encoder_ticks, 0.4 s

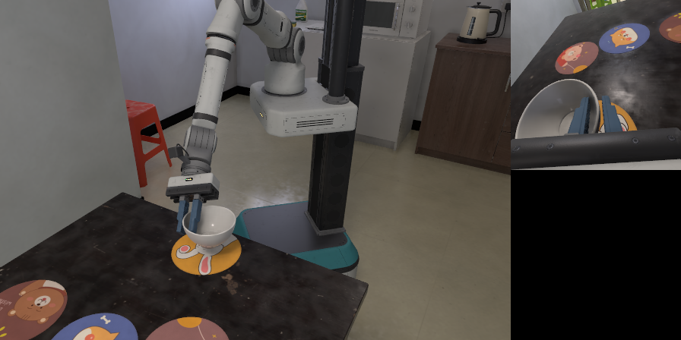R joints -53 58 92 146 31 36, 467 640 824, 25 81 -53, 87 -42 -24, 17. Torso joints 491. Camera 478 1350 1358, -19 -85 -49, -97 22 0
1449,2707,3094,3704,2402,2453,17,491

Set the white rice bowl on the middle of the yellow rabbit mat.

1470,2709,3115,3713,2424,2436,0,491
